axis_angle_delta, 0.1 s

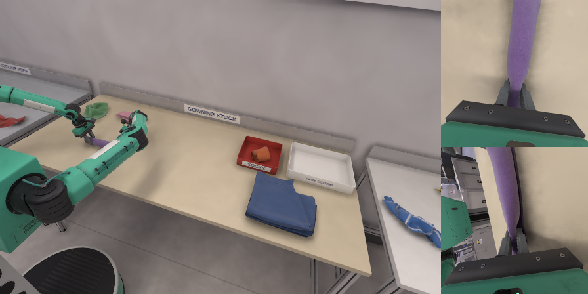R 618 -62 26, -78 23 -59, 60 -1 -80, 11. L 616 125 19, 11 -20 -97, -99 3 -12, 23. Base. Camera -236 -860 901, 76 18 -62, 29 -96 7

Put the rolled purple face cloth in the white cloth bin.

right position: 0.1 0.0 0.0; rotation: 0.00 1.00 0.06 0.4; gripper: 0.7
left position: 0.0 0.1 0.1; gripper: 1.3
base: 0.0 0.0 0.0
